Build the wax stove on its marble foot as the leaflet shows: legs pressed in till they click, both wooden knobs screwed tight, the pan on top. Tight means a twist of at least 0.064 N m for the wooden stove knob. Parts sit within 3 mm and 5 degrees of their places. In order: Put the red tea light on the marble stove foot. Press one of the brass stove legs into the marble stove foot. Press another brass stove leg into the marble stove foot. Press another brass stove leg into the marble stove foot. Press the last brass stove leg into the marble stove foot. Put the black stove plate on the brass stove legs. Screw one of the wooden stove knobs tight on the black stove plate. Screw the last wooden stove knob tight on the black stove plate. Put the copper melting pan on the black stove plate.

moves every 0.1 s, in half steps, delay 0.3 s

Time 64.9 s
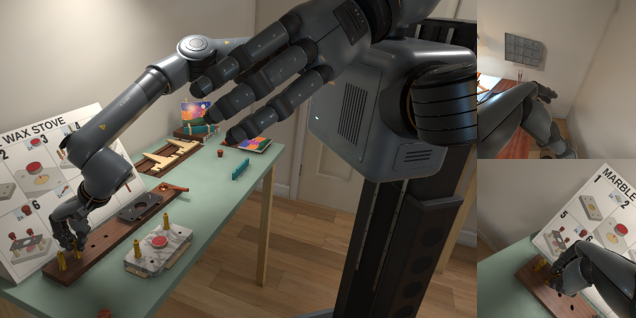C527 R411631395500600501403500524004t517537624i525558625m506555625r487540563e473539457 L498523332422561514521505598096t517513622i529394623m506393625r482393621e625503324

R500482500
R500472500500496500500
R502464500500494500500
R510448501500488500500
R523432500500480500500
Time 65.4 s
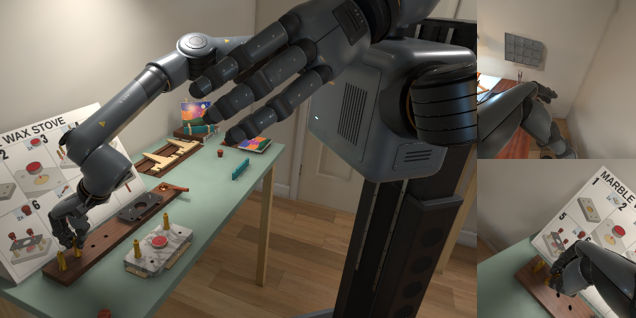C527 R411629395500600501403500524004t517537624i525558625m506555625r487541560e473538457 L498523332422561514521505598096t517513622i529394623m506393625r482393621e625503324

R548426498500470500500
R575432496500462500500t500507498i500496499m500496498r500501499
R598454496500456500500t500508498
R611480495500454498500r500501498
R613508495502454499500
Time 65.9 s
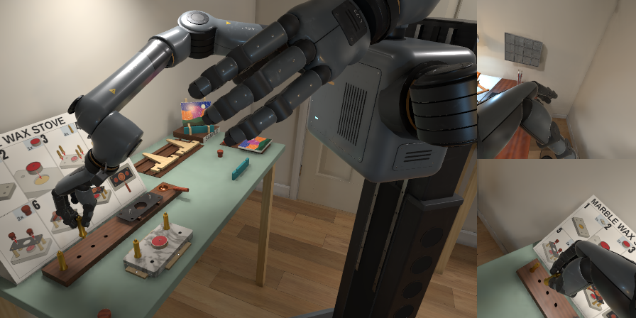C527 R417614394499600501400499508004t517537623i525558625m506555625r487541559e473526466 L498523332422561514521505598096t517513622i529394623m506393625r482393621e625503324

R606532496502456499500
R586556495500460498500i500495498r500500499
R561572497500468498500t500506498i500496498e495524497
R535572499500476498500m500497498e493532486
R513554499500486500500i500497499r500500501e494528490
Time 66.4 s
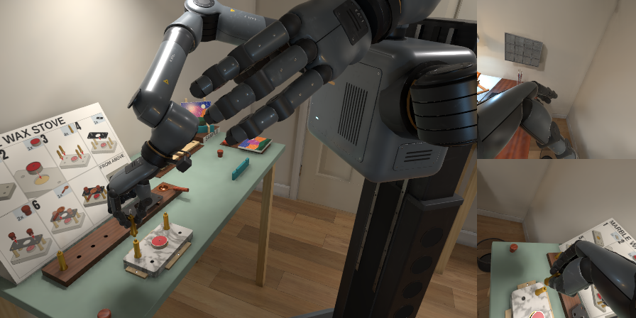C527 R445611393499600501406499466003t517537624i524558625m506555625r486543557e474518478 L498523332422561514521505598096t517513622i529394623m506393625r482393621e625503324

R504530501498494500500e497516495
Re500506502
R500500500500500500500t500505499
Rr500499501
hold
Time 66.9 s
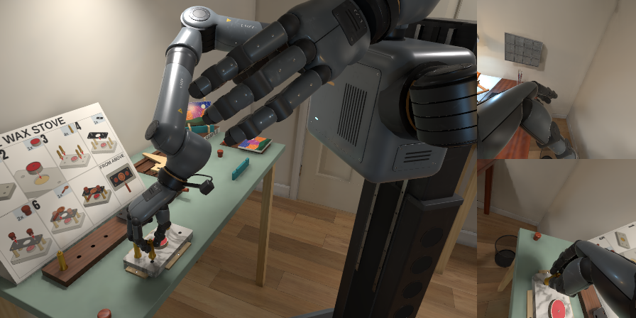C527 R454626392500600500414500449004t517537623i525558624m506556625r486543558e473524476 L498523332422561514521505598096t517513622i529394623m506393625r482393621e625503324

R500502500500500502500
R500504502500500506500
R501508502
R502512500500500502500
R500514500
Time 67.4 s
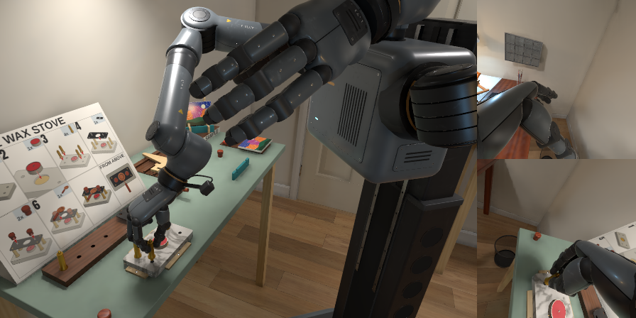C527 R454627392498600500414499449004t517537624i524558624m506556625r487542559e473525476 L498523332422561514521505598096t517513622i529394623m506393625r482393621e625503324

R498514500
R500514500
R502510500
R502506500t501506498m500497499
Rt501507498i500496499
